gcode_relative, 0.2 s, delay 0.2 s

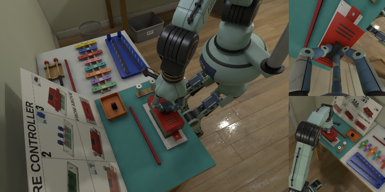R 396 266 910, 0 0 -100, -99 -12 0, 8, tips 0 -20 146, 5 4 145, -8 4 144. Camera 573 555 1420, -19 -56 -81, -94 33 -1

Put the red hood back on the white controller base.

G91 G1 X0.0 Y0.0 Z-1.0 A0.0 B0.0 C0.0 S0.0
